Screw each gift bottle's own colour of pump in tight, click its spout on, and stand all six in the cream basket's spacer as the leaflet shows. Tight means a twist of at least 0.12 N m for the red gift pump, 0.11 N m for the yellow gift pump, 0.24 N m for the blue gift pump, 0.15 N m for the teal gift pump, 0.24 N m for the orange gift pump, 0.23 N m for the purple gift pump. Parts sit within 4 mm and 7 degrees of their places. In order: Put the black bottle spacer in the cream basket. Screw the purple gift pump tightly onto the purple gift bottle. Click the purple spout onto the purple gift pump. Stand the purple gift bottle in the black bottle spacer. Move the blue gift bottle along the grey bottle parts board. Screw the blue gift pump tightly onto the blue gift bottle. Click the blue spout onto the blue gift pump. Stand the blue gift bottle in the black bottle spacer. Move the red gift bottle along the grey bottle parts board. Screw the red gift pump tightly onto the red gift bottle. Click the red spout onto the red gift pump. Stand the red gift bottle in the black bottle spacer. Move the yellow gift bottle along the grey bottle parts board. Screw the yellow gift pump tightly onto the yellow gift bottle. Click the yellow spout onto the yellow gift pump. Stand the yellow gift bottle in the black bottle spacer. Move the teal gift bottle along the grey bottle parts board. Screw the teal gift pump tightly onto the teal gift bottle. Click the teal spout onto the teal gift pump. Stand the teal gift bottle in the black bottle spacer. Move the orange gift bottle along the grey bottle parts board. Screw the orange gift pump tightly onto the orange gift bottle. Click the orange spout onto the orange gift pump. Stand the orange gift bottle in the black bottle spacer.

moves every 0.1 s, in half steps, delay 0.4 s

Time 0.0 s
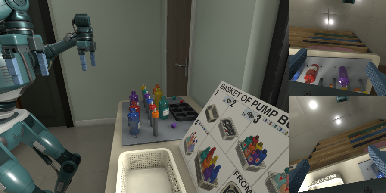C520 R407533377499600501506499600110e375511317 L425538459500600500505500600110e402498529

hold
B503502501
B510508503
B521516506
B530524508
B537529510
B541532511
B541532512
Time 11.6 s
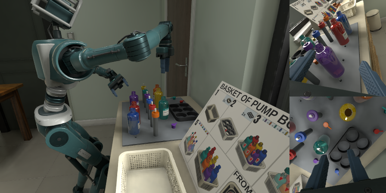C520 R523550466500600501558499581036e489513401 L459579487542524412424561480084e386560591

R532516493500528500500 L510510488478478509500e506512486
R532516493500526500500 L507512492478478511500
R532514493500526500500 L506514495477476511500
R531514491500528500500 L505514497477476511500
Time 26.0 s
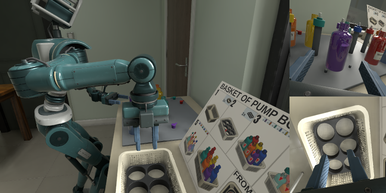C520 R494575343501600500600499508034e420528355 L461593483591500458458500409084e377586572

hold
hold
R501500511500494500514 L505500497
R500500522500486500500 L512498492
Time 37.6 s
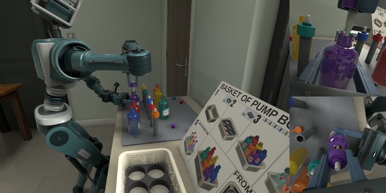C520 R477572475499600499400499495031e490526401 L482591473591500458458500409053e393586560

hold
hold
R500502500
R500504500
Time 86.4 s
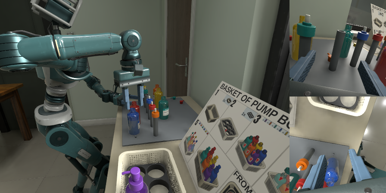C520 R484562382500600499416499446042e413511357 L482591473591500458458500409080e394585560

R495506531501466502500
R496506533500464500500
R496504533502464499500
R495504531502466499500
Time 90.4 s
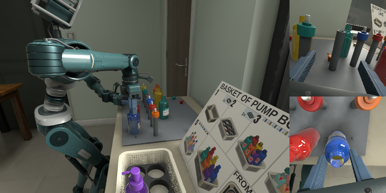C520 R480582414501600500533499405040e432516357 L482591473591500458458500409080e394586560

hold
hold
hold
R500488500500498500500
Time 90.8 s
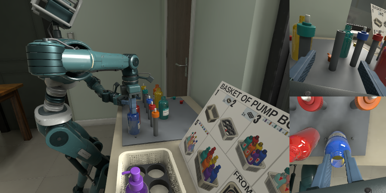C520 R480582414501600500533499405024e432516357 L482591473591500458458500409080e394586560

R500474500500496500500
R500456500500492500500e495508498
R498444501500486500500
R499438503500478500500
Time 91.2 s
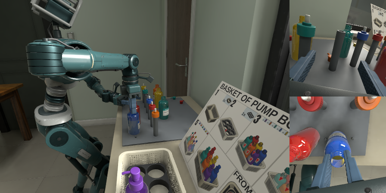C520 R480582414501600500533499405023e432516357 L482591473591500458458500409080e394586560

R499438503500472500500
R501442502500468500500
R500448500500466500500
R500452500500466500500
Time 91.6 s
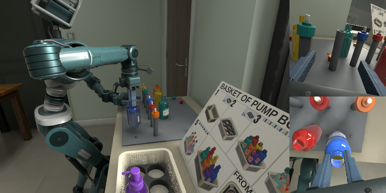C520 R480572414501600500540499408023e431517357 L482591473591500458458500409080e394586560

R501450502500466500500
R503450501500466500500e515494504
R503454501500466500500e514484506
R501458506500466500500e514480506
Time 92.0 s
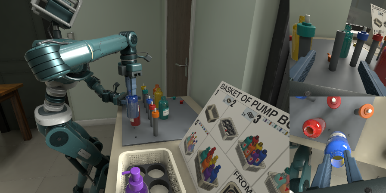C520 R480560414501600500561499421023e433518357 L482591473591500458458500409080e394586560

R500464513500464500500e517482507
R500478527500464500500e527484509
R497490539500466500500e537488513
R497498548500468500500e546492516
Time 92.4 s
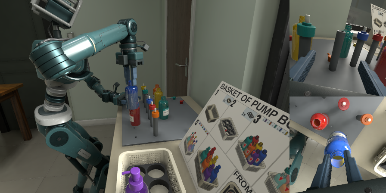C520 R480550415501600500579499439023e436517358 L482591473591500458458500409080e394585560

R495502549500466500500e552500519
R497500548500466500500
R496496546500466500500
R497498548501466502500
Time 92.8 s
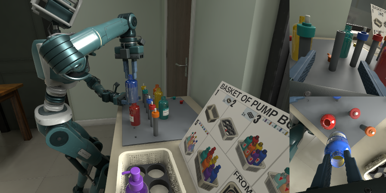C520 R480546421501600500592499461023e441513360 L482591473591500458458500409080e394585560

R499500547501466502500
R500500540502470499500
R500500531502476499500
R497500526500480500500e533512526 Le500502500
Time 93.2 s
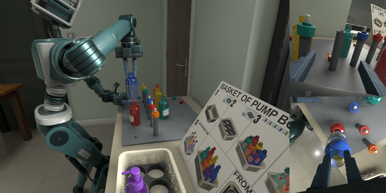C520 R479546431501600500599499486023e455516365 L482591473591500458458500409080e394585560

R498498532500476500500
R499496543500468500500e542496540 Le500502500
R500500549500466500500
R501502547500466500500e536496542
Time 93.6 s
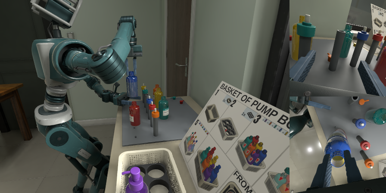C520 R479546439501600501600499506023e468524372 L482591473591500458458500409080e394585560

R498502546500466500500
R498498546500466500500
R496500546500466500500e530492543
R497500548500466500500e526484539
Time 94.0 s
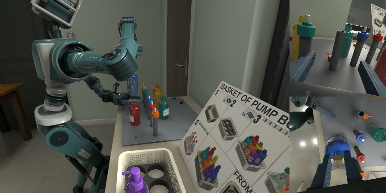C520 R479546448500600501596499528023e476524380 L482591473591500458458500409080e394586560

R497498548502466499500
R497498548502466499500e521482543
R499498547500466500500e519476539
R496500546500466500500e518478540
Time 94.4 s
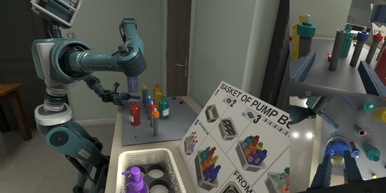C520 R479546458500600500586500552023e484523390 L482591473591500458458500409080e393585560

R497508539501466502500e511482530
R499516530500466500500e506486517
R499526516502466499500
R497536508502464499500
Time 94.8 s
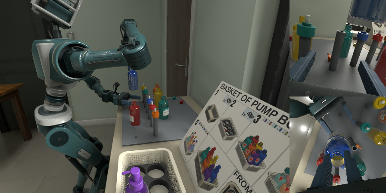C520 R479546468500600501572499570023e489519399 L482591473591500458458500409080e394586560

R496542502500466500500
R496542502498466501500
R499542503500466500500
R501542502500466500500e498512492
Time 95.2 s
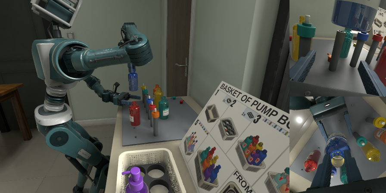C520 R478551474500600501549499587023e491517404 L482591473591500458458500409080e393586560

R503548501500470500500
R503556501500474500500
R500562500500482500500
R499560498
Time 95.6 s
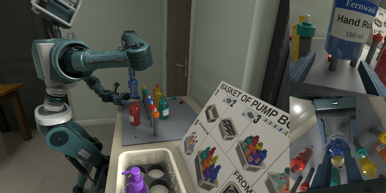C520 R478560475500600501525499597023e491522403 L482591473591500458458500409080e393586560

R499552498
R498544501
R498532501
R500524500
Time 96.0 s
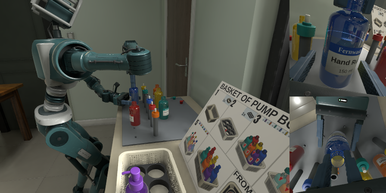C520 R478572475500600501509499600023e491526402 L482591473591500458458500409080e393586560

R500512500
R500504500
hold
hold
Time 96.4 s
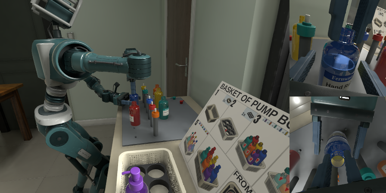C520 R478581475500600501509499600023e490530401 L482591473591500458458500409080e393586560

R499500498
L500500500500500500460
R499500498 L500500500500500500460
L500500500500500500460
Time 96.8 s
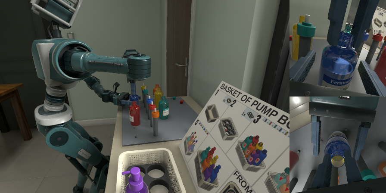C520 R478582475500600501509499600023e490530401 L482591473591500458458500409080e393586560

L500500500500500500460
L500500500500500500460
L500500500500500500490
R499502498498500501522 L500500500500500500490
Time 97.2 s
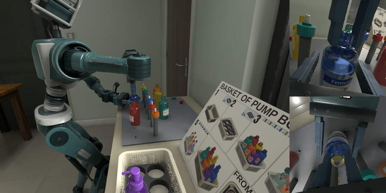C520 R478582475500600501509499600023e490530401 L482591473591500458458500409062e393586560

L500500500500500500490
R500500500
hold
R500498500
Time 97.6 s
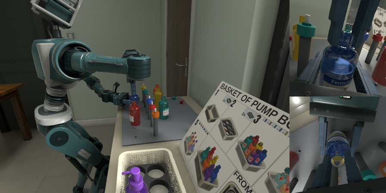C520 R478582475500600501509499600024e490530401 L482591473591500458458500409053e393586560

R500488500500498500500
R500476500500494500500
R500462500500490500500
R502456499500488500500
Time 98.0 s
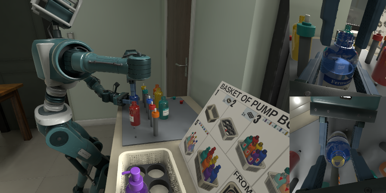C520 R478582475499600500509500600045e490530401 L482591473591500458458500409053e393586560

R513462485500480500500
R523472469500472500500
R531486458500466500500
R534496456500464500500
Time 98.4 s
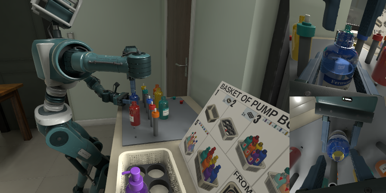C520 R478576475499600501504500600045e490529401 L482591473591500458458500409053e393586560

R536500456500466500500
R538500455500466500500
R540498454500464500500
R540498454500464500500
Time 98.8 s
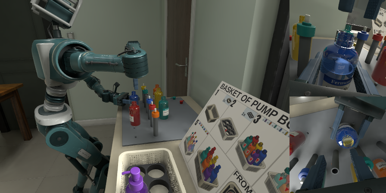C520 R483571468499600501483499598045e487527395 L482591473591500458458500409053e393586560

R539498452499464498500
R537502453499464498500
R535508458500466500500
R531516463500470500500
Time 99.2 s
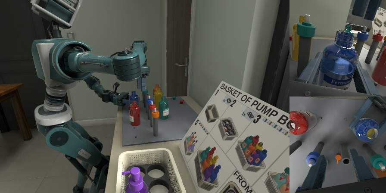C520 R491571458499600501458499591045e481527385 L482591473591500458458500409053e393586560

R520532477499480498500
R506546490497490499500
R499546498498494501500
R498540501500496500500
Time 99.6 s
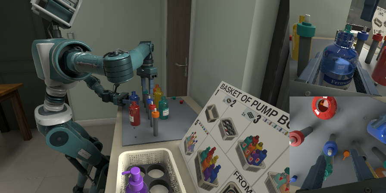C520 R498572449499600501437499577045e475526378 L481591473591500458458500409053e393586560

R500530500
R500520500500498500500
R500510500
hold
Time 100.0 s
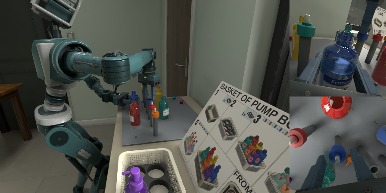C520 R500581447499600500430499572045e473527376 L481591473591500458458500409053e393586560

hold
hold
R500500500500500500494
hold
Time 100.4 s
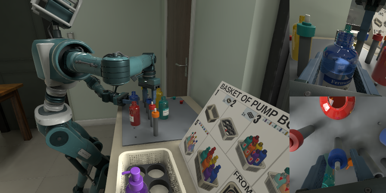C520 R500585447499600500429499571045e473528376 L481591473591500458458500409053e393586560

R500500500500500500494
R500500500500500500494
R500500500500500500494
R500500500500500500494
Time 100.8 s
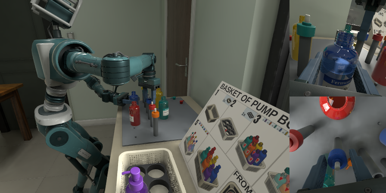C520 R500585447499600500429499571042e473528376 L481591473591500458458500409053e393586560

hold
hold
R500490500500500500494
R500476500
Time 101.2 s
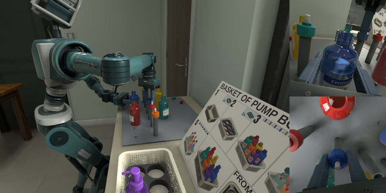C520 R500585447499600500429499571031e473528376 L481591473591500458458500409053e393586560

R498458501
R499440503
R501428502
R502420499
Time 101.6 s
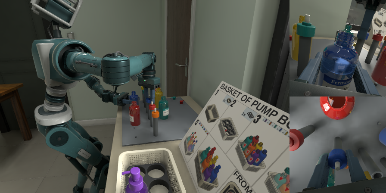C520 R500584447499600500429499571031e473528376 L482591473591500458458500409053e393586560

R499416498
R499414498e512482512 Le502500499
R494424505500494500500
R485446519500484500500
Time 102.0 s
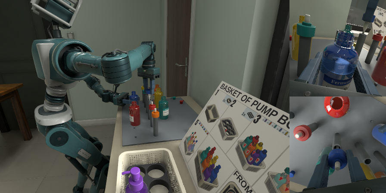C520 R499570447499600500429499571031e473526377 L482591473591500458458500409053e393586560

R478472528500474500500
R473488536500468500500
R468498540500466500500
R466502544500466500500
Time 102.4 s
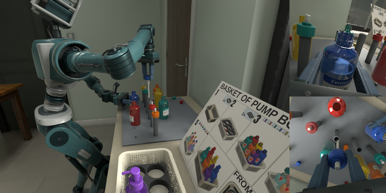C520 R498553448499600500427499569031e476523379 L482591473591500458458500409053e394586560

R467502543501466502500
R469502542501466502500
R469500542500466500500
R468500540500466500500
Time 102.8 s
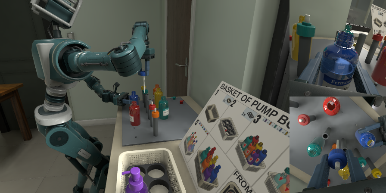C520 R492551455500600500413500550031e480522385 L482591473591500458458500409053e394586560

R468500538500466500500
R470500535500468500500
R474500533500472500500e516490532
R480500528501478502500
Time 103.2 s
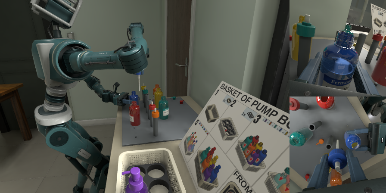C520 R486551465499600499403500526031e486521393 L482591473591500458458500409053e394586560

R484500521501482502500
R487502515500486500500
R492502511500492500500
R495500504500496500500
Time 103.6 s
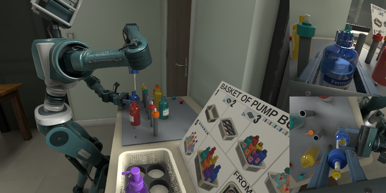C520 R480551472499600499400499504031e490520401 L482591473591500458458500409053e393585560

hold
hold
hold
R501516502
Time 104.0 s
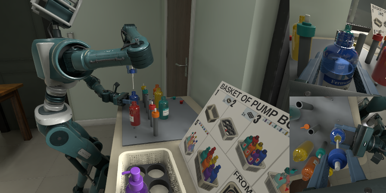C520 R477551475499600499400499495031e492520405 L482591473591500458458500409053e393585560

R499536503
R499550503
R500558500
R500564500
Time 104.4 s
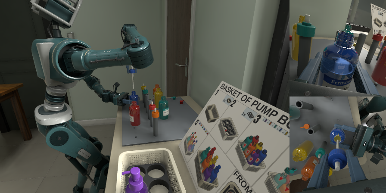C520 R477551475499600499400499495031e492520405 L482591473591500458458500409053e393585560

R500564500
R500556500
R501550497
R502540499
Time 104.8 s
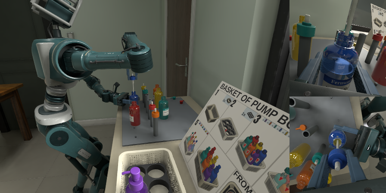C520 R477562475499600499400499495031e491524404 L482591473591500458458500409053e393585560

R500530500
R500522500
R500516500
R500514500
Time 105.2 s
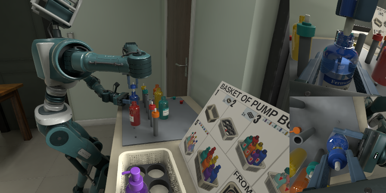C520 R477574475499600499400499495031e491529402 L482591473591500458458500409053e393585560

R500512500
R500512500e500496500
R500510500
R502506499
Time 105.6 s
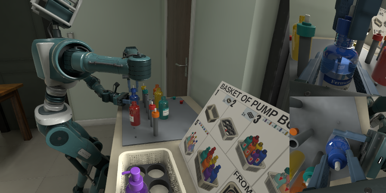C520 R477579475499600499400499495031e490531401 L482591473591500458458500409053e393585560

hold
R502506499
hold
hold
